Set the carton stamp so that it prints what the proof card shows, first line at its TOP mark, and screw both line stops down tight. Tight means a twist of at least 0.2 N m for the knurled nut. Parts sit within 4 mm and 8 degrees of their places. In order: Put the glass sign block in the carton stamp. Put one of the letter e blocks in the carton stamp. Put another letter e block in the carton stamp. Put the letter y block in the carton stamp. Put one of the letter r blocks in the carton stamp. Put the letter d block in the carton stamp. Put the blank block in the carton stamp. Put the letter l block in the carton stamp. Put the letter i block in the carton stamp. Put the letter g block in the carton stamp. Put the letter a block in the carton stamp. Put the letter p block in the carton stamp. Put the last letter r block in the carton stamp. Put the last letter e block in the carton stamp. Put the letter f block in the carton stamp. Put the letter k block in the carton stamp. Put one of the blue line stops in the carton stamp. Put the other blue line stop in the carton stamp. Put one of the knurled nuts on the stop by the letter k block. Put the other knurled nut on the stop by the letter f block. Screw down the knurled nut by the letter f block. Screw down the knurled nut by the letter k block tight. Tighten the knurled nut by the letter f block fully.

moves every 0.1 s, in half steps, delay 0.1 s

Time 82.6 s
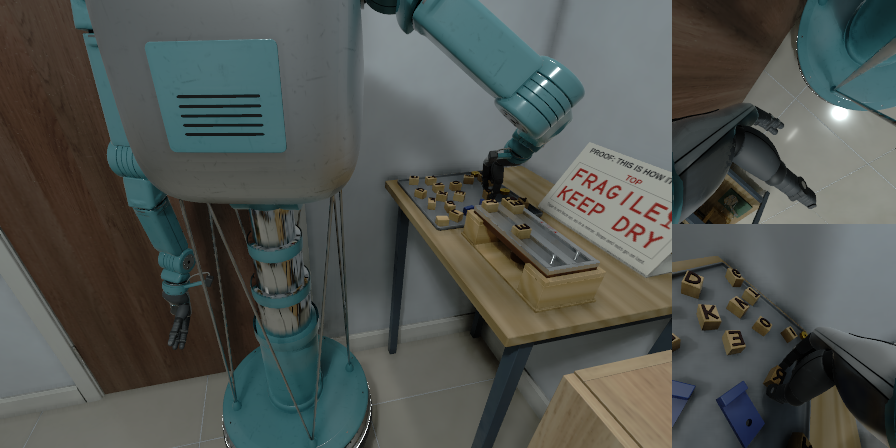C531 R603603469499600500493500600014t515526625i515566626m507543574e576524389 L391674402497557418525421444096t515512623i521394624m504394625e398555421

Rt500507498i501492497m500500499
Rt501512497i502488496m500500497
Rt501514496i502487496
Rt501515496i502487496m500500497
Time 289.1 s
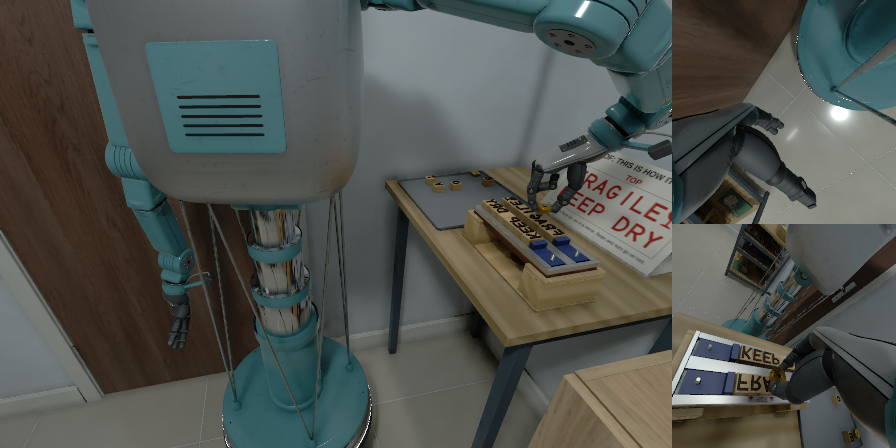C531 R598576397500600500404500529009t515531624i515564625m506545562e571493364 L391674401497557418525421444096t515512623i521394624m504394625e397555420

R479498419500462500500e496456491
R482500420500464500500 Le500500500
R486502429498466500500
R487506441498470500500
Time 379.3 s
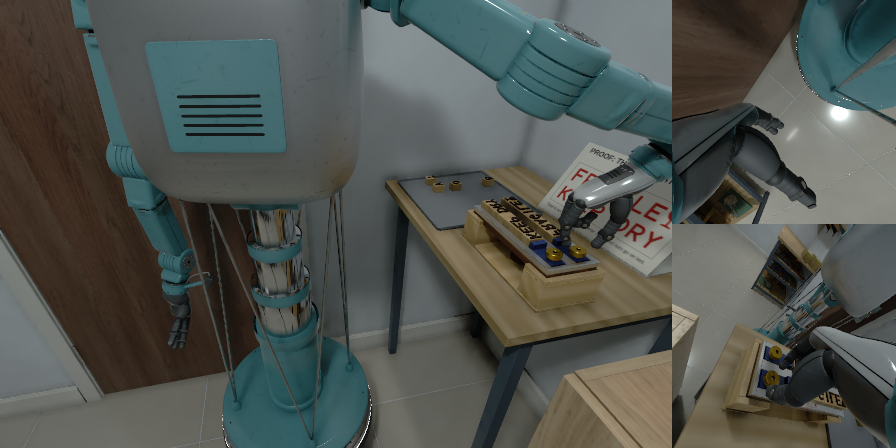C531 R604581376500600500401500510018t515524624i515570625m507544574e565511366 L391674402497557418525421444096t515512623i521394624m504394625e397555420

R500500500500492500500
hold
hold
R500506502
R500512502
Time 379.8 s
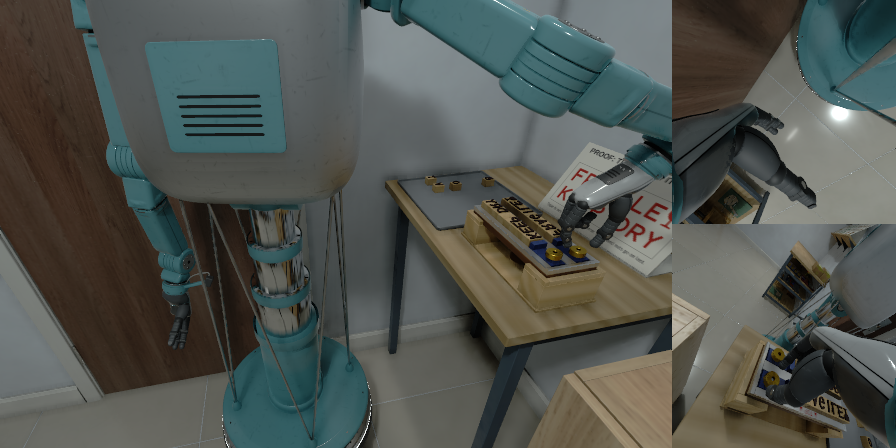C531 R604581376500600500400500503018t515524624i515570625m507544574e566510366 L391674402497557418525421444096t515512623i521394624m504394625e397555420

R500516500
R498516500
R498512500
R500508500
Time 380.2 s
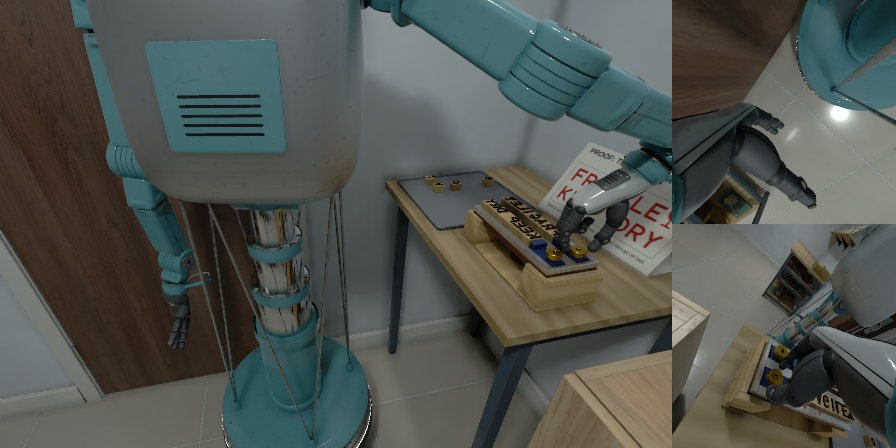C531 R604584376500600500400500503018t515524624i515570625m507544574e566511367 L391674402497557418525421444096t515512623i521394624m504394625e397555420

hold
hold
hold
Rt500505500i500496500
hold
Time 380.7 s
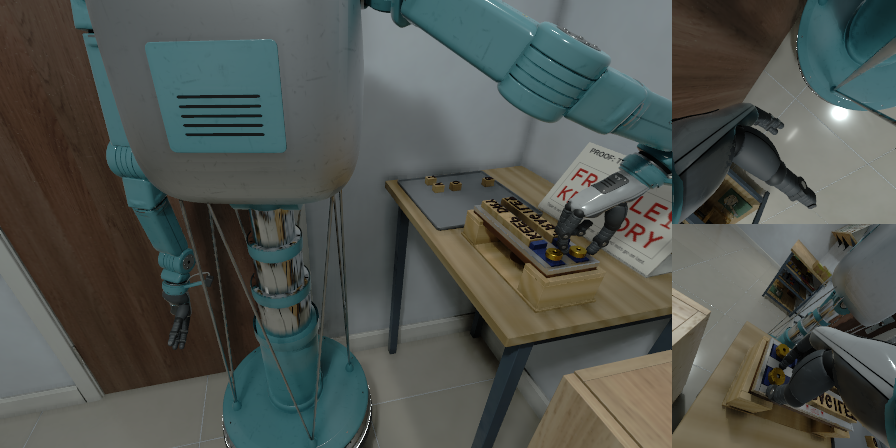C531 R604585376500600500400500503018t515524624i515570625m507544574e566512367 L391674402497557418525421444096t515512623i521394624m504394625e397555420

Ri500496500
Rt500504500i500496500
Rt500499500i500496500
Rt500501500i500499500
Rt500509497i501492497m500500499
Rt501519494i502484494m500500497
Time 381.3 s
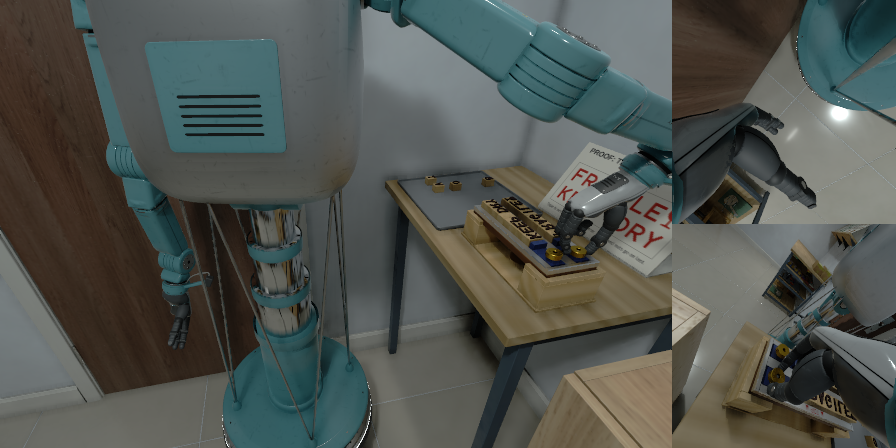C531 R604585376500600500400500503011t515528625i516565625m507544574e566512367 L391674402497557418525421444096t515512623i521394624m504394625e397555420

Rt502524492i503478492
Rm500500497
R500498498500506500500m500500497
R500498498498518500500m500500497
R500500498498530500500m500500497
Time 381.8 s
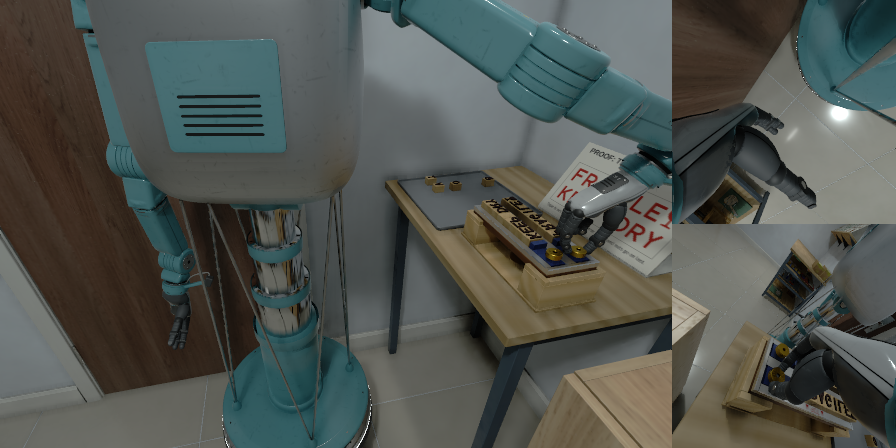C531 R604585376500600500400500504008t515530624i515563625m507544570e566512367 L391674402497557418525421444096t515512623i521394624m504394625e397555420

R500500498500542500500t504522492m500500497
R500498498500550500500
R500500498500552500500t505522492m500500497
R500500498500552500500
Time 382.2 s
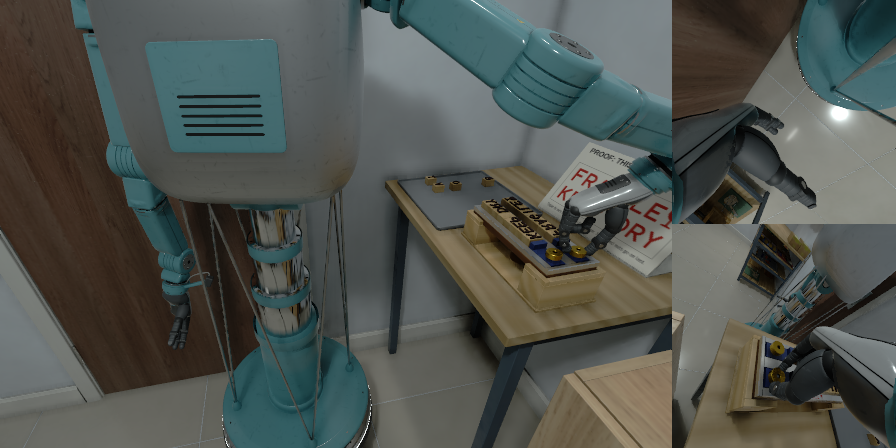C531 R604585376499600500405500532008t514530624i515563625m507544567e564514367 L391674402497557418525421444096t515512623i521394624m504394625e397555420

R498500499500552500500m500500497
R498500499500552500500
R498500499500552500500
R498500500500550500500
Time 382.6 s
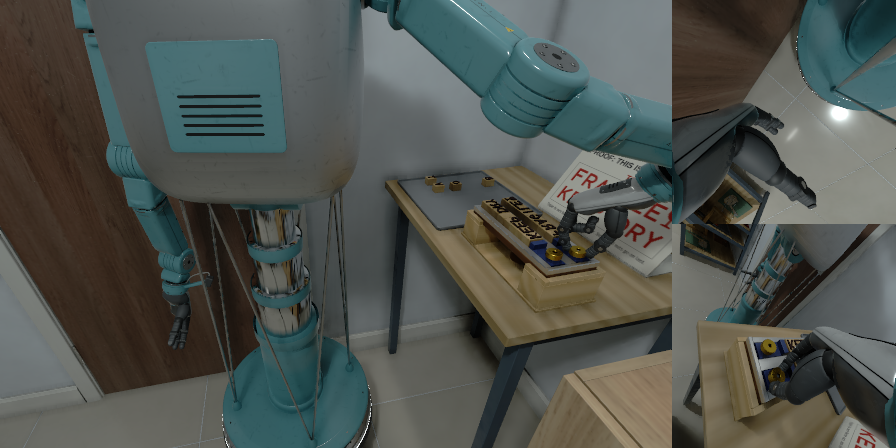C531 R604585376499600500424500565008t514530624i515563625m507544564e560516365 L391674402497557418525421444096t515512623i521394624m504394625e397555420

R498500500500550500500
R498500499500552500500
R496500499500552500500
R496500501500552500500
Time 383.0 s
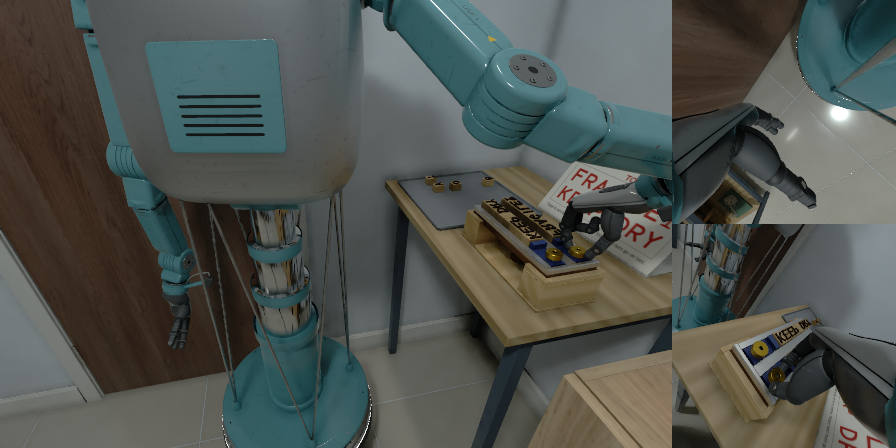C531 R605585376499600500454500589008t514530624i515563625m507544563e553519363 L391674402497557418525421444096t515512623i521394624m504394625e397555420

R496500501500552500500
R496500501500552500500
R498500500500552500500
R498500500500552500500
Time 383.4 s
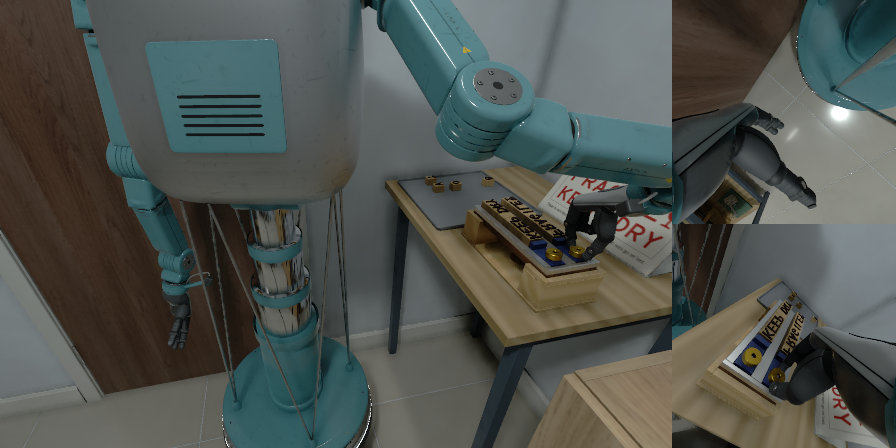C531 R605585376499600500490500600008t514530624i515563625m507544563e543522361 L391674401497557418525421444096t515512623i521394624m504394625e397555420

R497498503500552498500
R497498503500552498500
R497498503502552500500
R496498501502550500500
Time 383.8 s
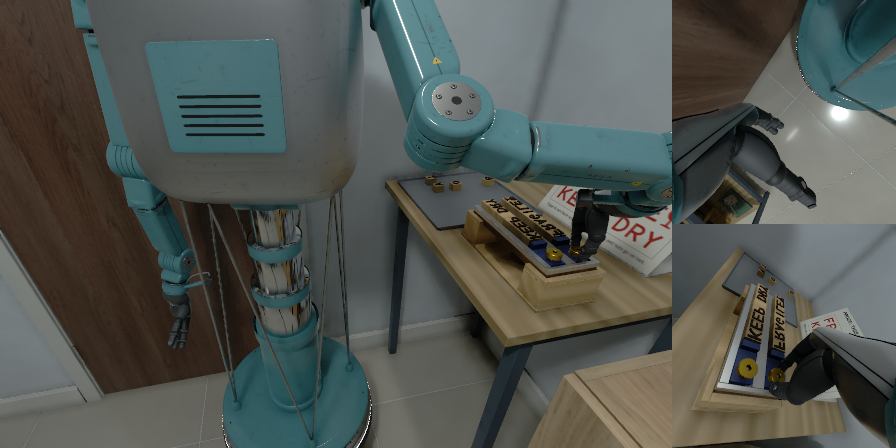C531 R605585376500600500528501596008t514530624i515563625m507544563e533525360 L391674401497557418525421444096t515512623i521394624m504394625e397555420

R497498503500550500500t506522492m500501499
R497498503500552500500
R497498503500552500500
R497500503500546498500
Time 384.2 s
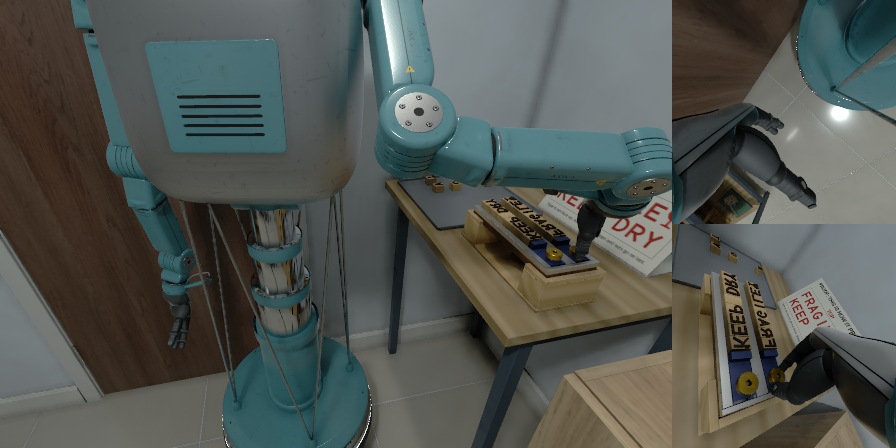C531 R605585376499600500562500579009t514530624i515563625m507545562e523528362 L391674401497557418525421444096t515512623i521394624m504394625e397555420

R497500505500534498500
R499498504500520500500
hold
R499500504500502500500
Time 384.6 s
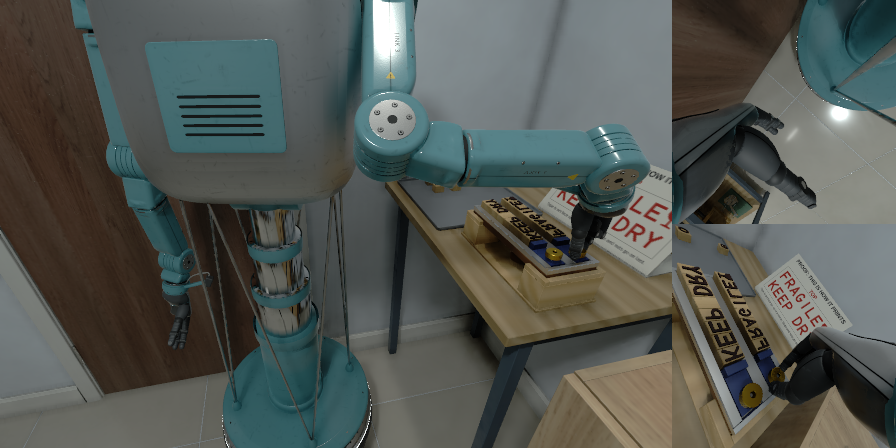C531 R605585375500600500580500560009t515531624i515563625m507545562e517530364 L391674401497557418525421444096t515512623i521394624m504394625e397555420

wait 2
Rt506532486i506470486m500500501
Rt507538482i507465482
R497500505500504500500t507539481i508463481
R498500507502510500500i508463480
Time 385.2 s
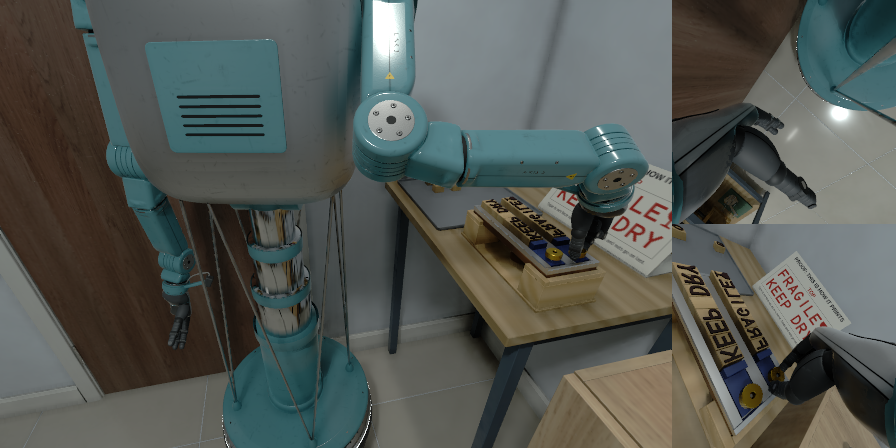C531 R605585375500600500581500559008t515531624i515563625m507545563e516530364 L391674401497557418525421444096t515512623i521394624m504394625e397555420

R498500507502516500500
R498500507500520500500
R498500507500518500500
R500500506500512500500
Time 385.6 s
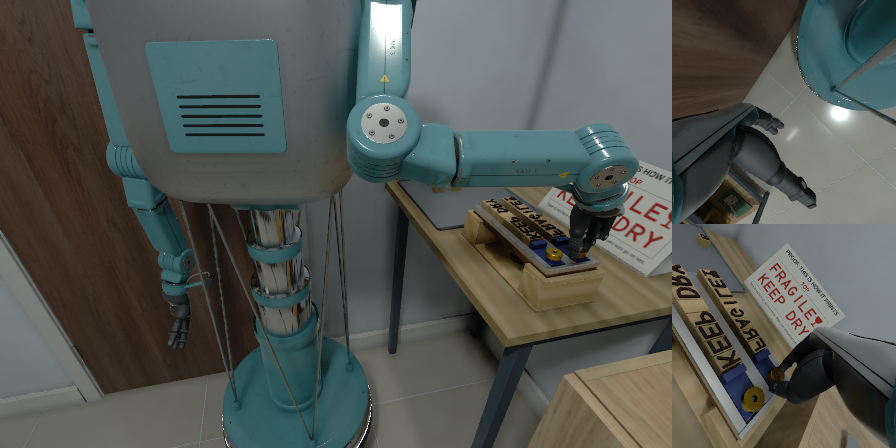C531 R605585375500600500587500550008t515531624i515563625m507545563e514531365 L391674401497557418525421444096t515512623i521394624m504394625e397555420

R500500506
hold
R500500506500500500500
hold
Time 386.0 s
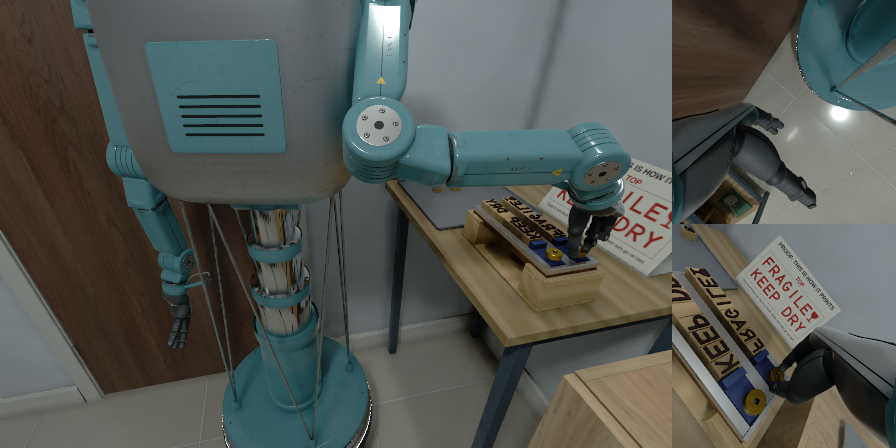C531 R605585375500600500590500544008t515531624i515563625m507545563e513532366 L391674401497557418525421444096t515512623i521394624m504394625e397555420

hold
Rt506531487i506471487
Rt502511497i502490497
Rt500499500i500501500
Rt500499500i500501500
R500500506t500499500i500501500
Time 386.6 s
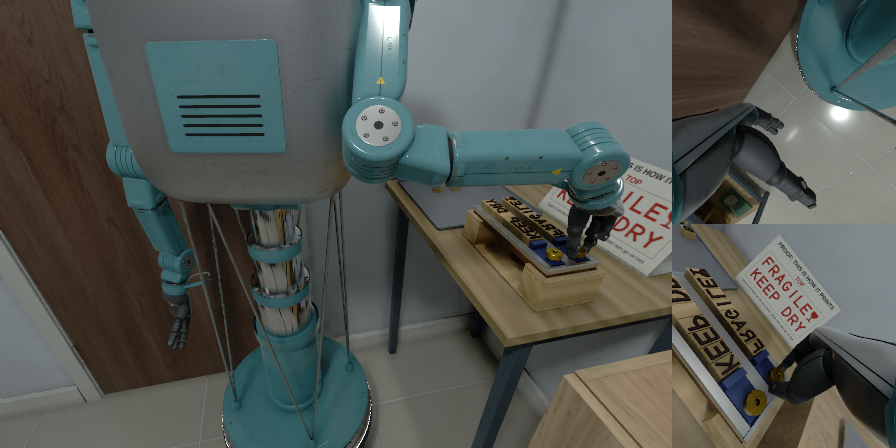C531 R605585375500600500590500544011t514529624i515565625m507545563e513532366 L391674402497557418525421444096t515512623i521394624m504394625e397555420

Rt500499500i500502500
Rt501494500i500505500m500499502
Ri500506500m500499505
Rt502495500i500504500m499498507
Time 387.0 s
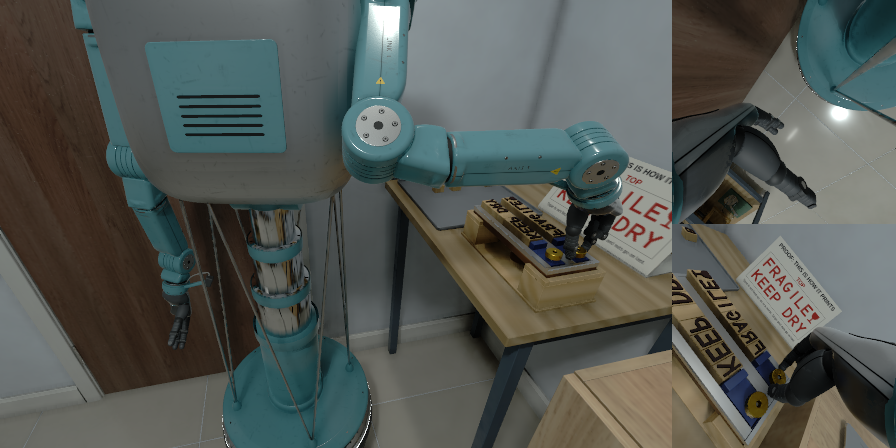C531 R604585376500600500590500545016t514525624i515568625m507545564e513532366 L391674402497557418525421444096t515512623i521394624m504394625e397555420

Rt501499500i500501500m499499507
Ri500499500m499500506
R500492500t500501500m500500502
R500486500500498500500m500500502
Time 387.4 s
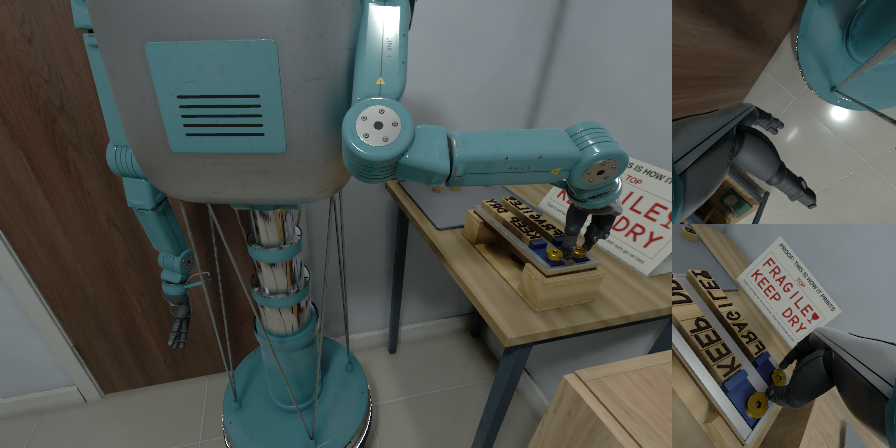C531 R604585376500600500590500545019t515523624i515571625m506543572e513532366 L391674402497557418525421444096t515512623i521394624m504394625e397555420

R500482498500486500500m500500502
R500480498500472500500
R500488498500458502500
R500496500500444502500e541484481
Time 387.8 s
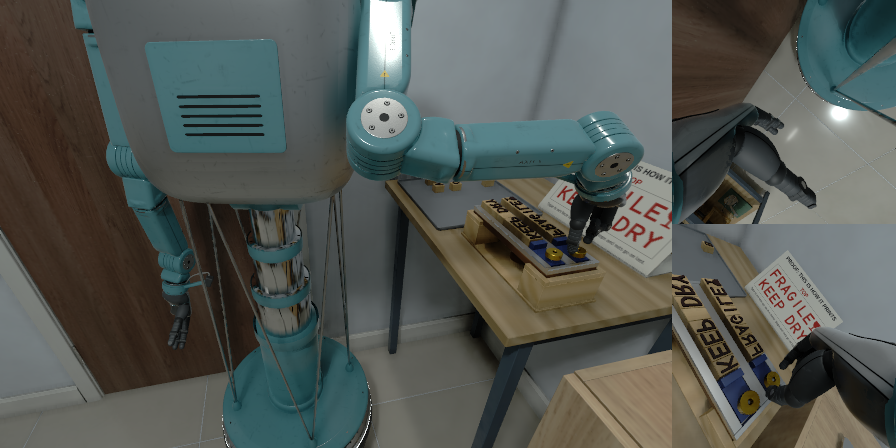C531 R604581376500600500582500557018t515523624i515570625m506543574e514529364 L391674402497557418525421444096t515512623i521394624m504394625e397555420

R500500502500426500500 Le499500496
R500500500500412500500
R500500500500404500500
R502500500500402500500
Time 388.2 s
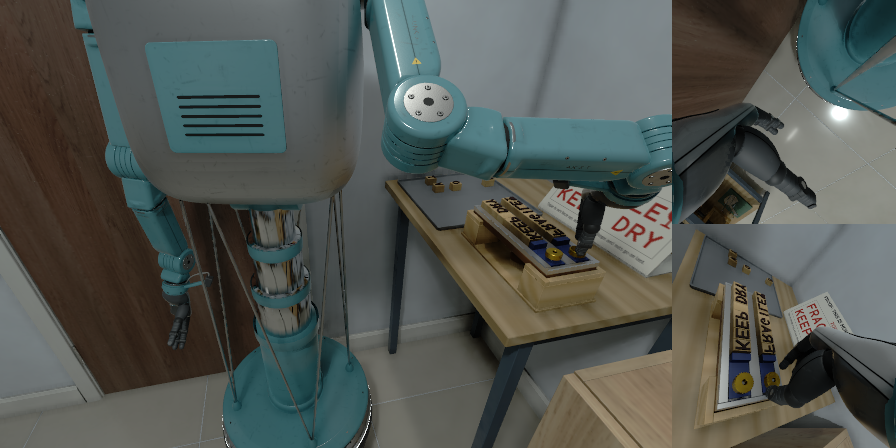C531 R604581376500600500539500592018t515523624i515570625m506543574e526525359 L391674401497557418525421444096t515512623i521394624m504394625e397555420

R502500500500402500500
R502500500500402500500
R500500500498402500500
R500500500498402500500
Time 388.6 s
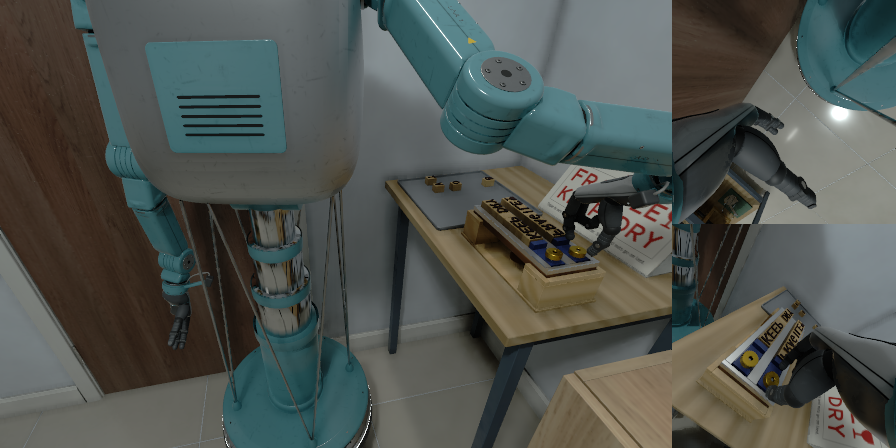C531 R604581376500600501468499595018t515523624i515570625m506543574e546519359 L391674401497557418525421444096t515512623i521394624m504394625e397555420

R500500500498402500500
R500500500498402500500
R500500500500402500500
R502498500500406500500
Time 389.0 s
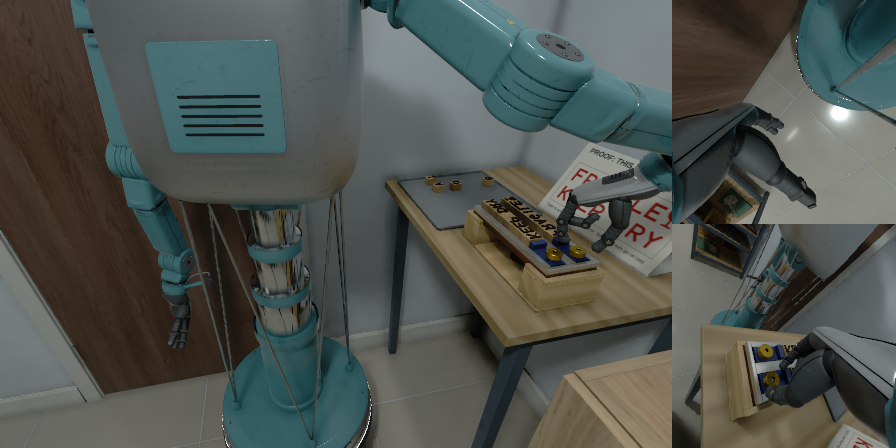C531 R604581376500600500413500550018t515523624i515570625m506543574e560513364 L391674402497557418525421444096t515512623i521394624m504394625e397555420

R500500500500426500500
R500500500498452500500
R500500502500476500500
R500500502500492500500
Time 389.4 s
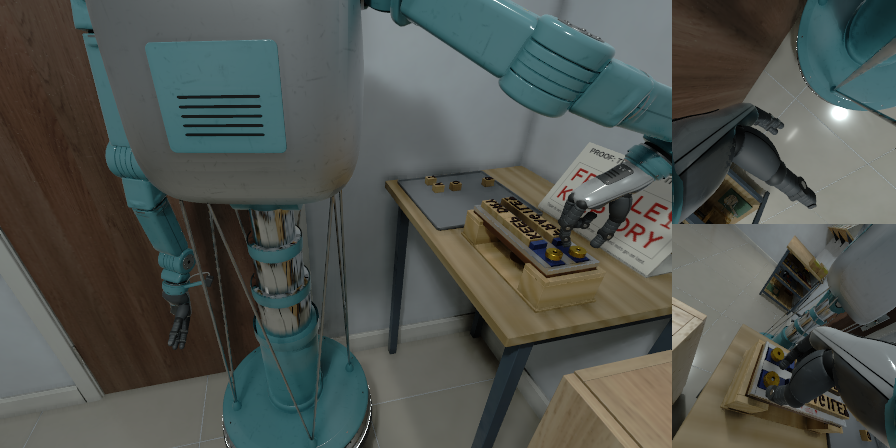C531 R604581376500600499400500504018t515523624i515570625m506543574e565510365 L391674402497557418525421444096t515512623i521394624m504394625e397555420

R500500500
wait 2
R500506500
R498512499
R498516500
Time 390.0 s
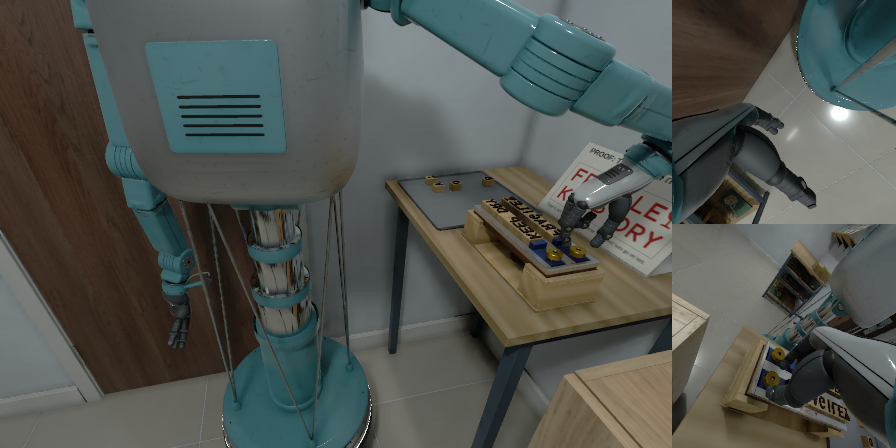C531 R604581376500600500400500503018t515523624i515570625m506543574e566510366 L391674402497557418525421444096t515512623i521394624m504394625e397555420

R498518500
R500514500
R500506500
hold
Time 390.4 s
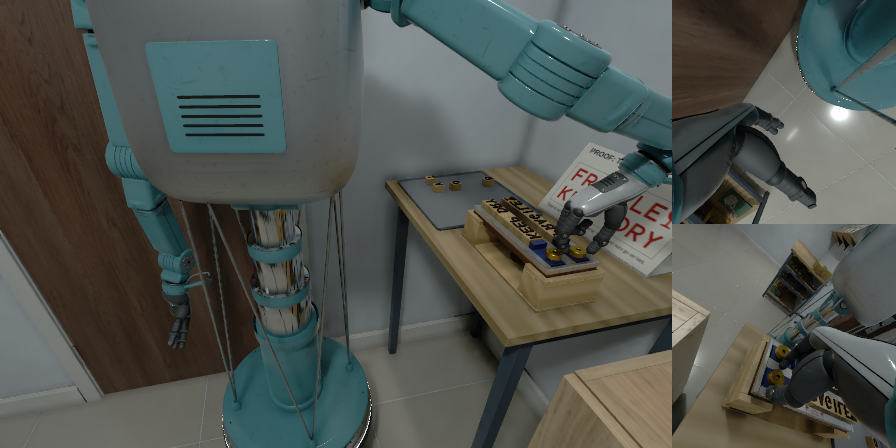C531 R604584376500600500400500503018t515523624i515570625m506543574e566511366 L391674402497557418525421444096t515512623i521394624m504394625e397555420

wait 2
Rt500505500i500496500
hold
Ri500496500
Rt500501500i500496500
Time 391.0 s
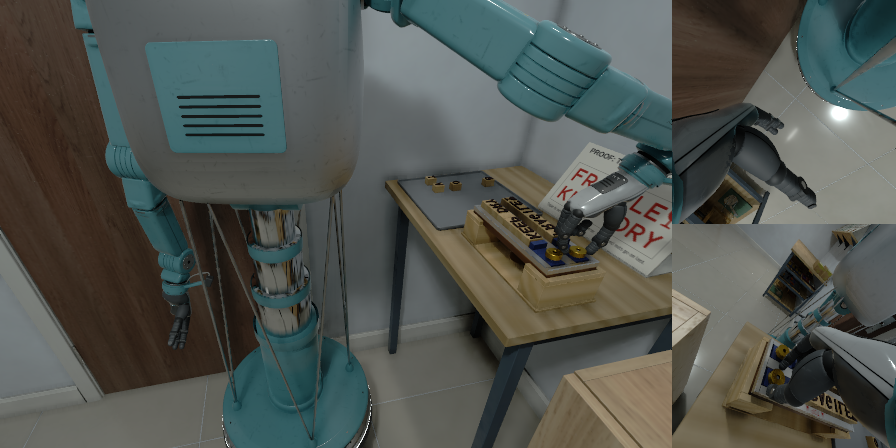C531 R604584376500600500400500503014t516526624i515568625m506543574e566511366 L391674402497557418525421444096t515512623i521394624m504394625e397555420

Rt500499500i500496500
Ri500496500
Ri500495500
R500502500t500506499i500495499
Rt501516496i502486495m500500498
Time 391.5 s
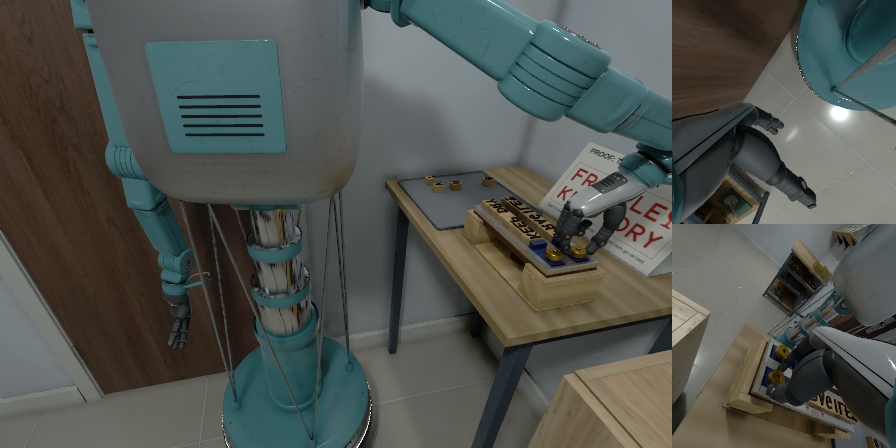C531 R604585376500600500400500503012t515526624i515563626m506543574e566511366 L391674402497557418525421444096t515512623i521394624m504394625e397555420

Rt502525492i504478491m500500497
R500500500500506500500t502526491i504477490
R502500500500514500500i504476490m500500497
R501500498500526500500t503522493i504479492m500500497
R501500498500536500500t504524492i504478491m500500497
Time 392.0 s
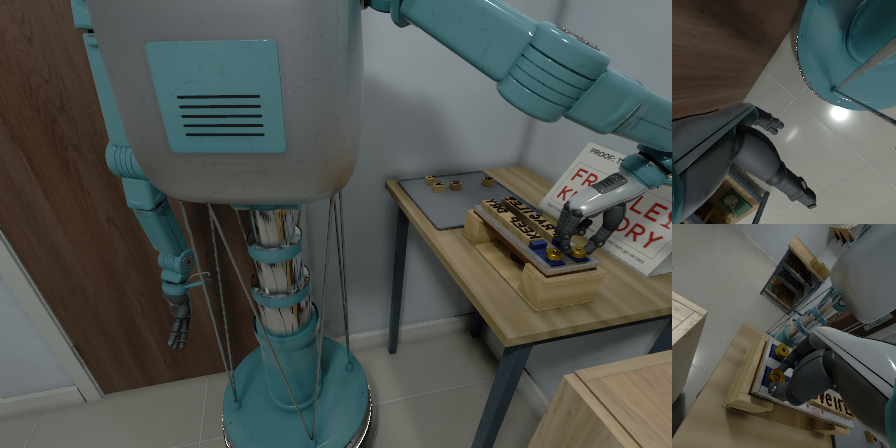C531 R604585376500600500400500507009t514529624i515562625m506543571e566512367 L391674402497557418525421444096t515512623i521394624m504394625e397555420

R500500498500542500500t505525491i505476490m500500497
R500500500500546500500t504522493i503479492m500500497
R500500500500546500500t505522493m500500497
R500500498500544500500t508524492i498477490m500500497
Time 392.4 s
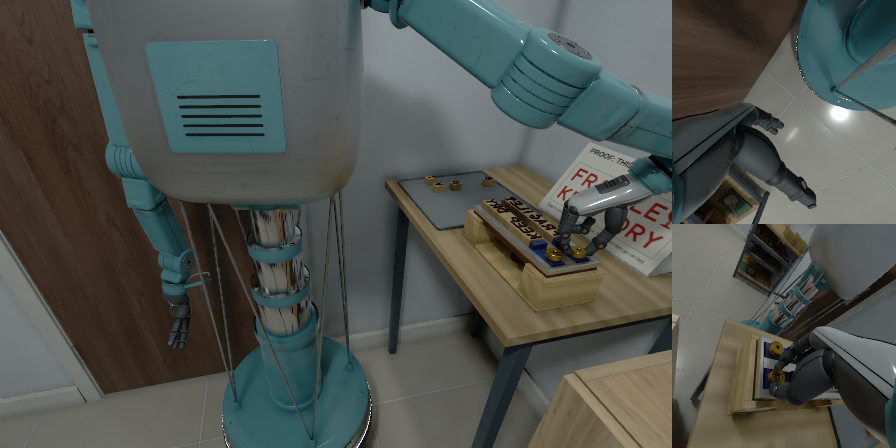C531 R604585376500600500407500536008t512530624i522561625m506544567e564514366 L391674402497557418525421444096t515512623i521394624m504394625e397555420

R500498500500544500500t508525491m500500497
R500500500500544500500m500501498
R497500497500540500500t508525491i493477489m500501498
R498498499500530500500t512524491
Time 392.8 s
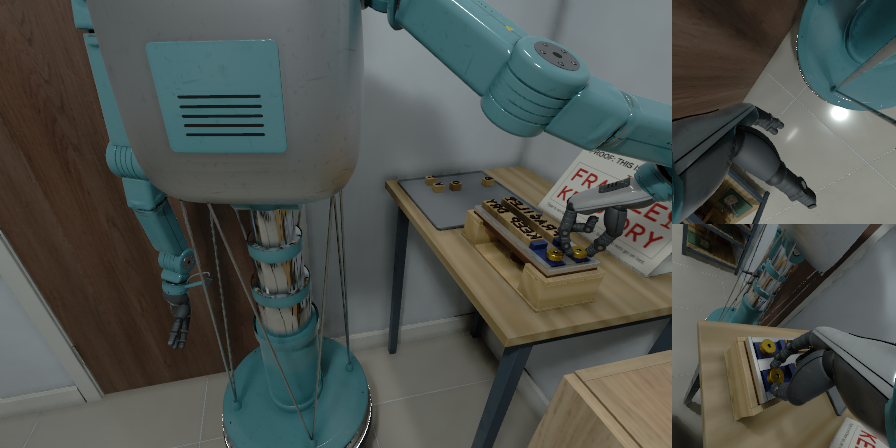C531 R604585376500600500423500564005t510531623i530557624m506544564e560516365 L391674402497557418525421444096t515512623i521394624m504394625e397555420

R498498500500518500500t515524491i492479489m500501499
Rt515525491i496478490
Rt511519494i498485494
Rt502520493i501484494
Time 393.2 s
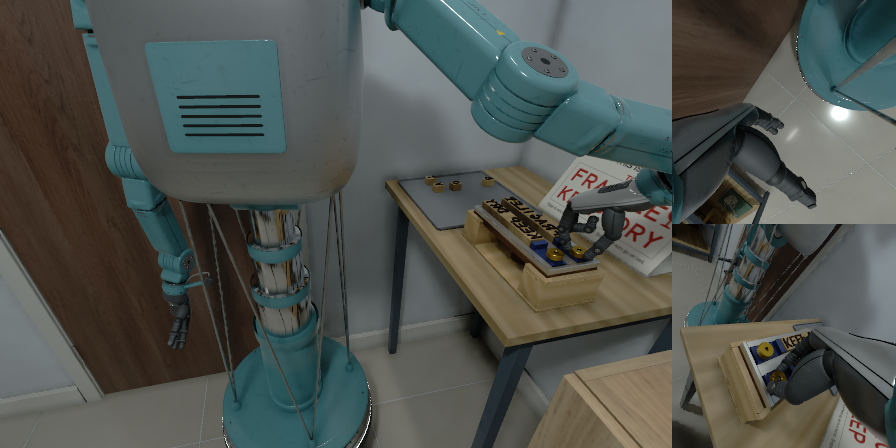C531 R604585376500600500434500575008t520529624i517561625m506545563e557517364 L391674402497557418525421444096t515512623i521394624m504394625e397555420

Rt499512497i496489496
Rt496510498i500490497
R502500500500502500500t495513496i502486495
R502500500500510500500t496517495i503483494
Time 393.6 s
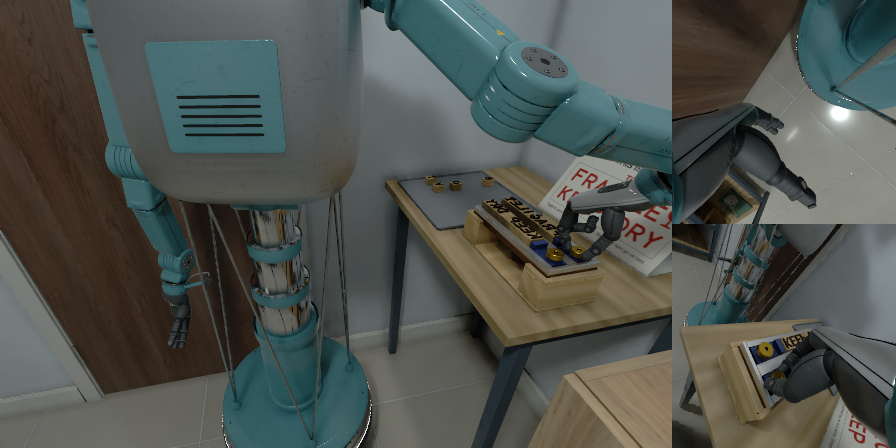C531 R604585376500600500434500575008t523530624i516562625m506545562e557517364 L391674402497557418525421444096t515512623i521394624m504394625e397555420

R502500500500520500500t496519493i503481492
R502500501500532500500t497521492i504478491
R502500501500540500500t497522491i504477490
R502500501500544498500t498522492
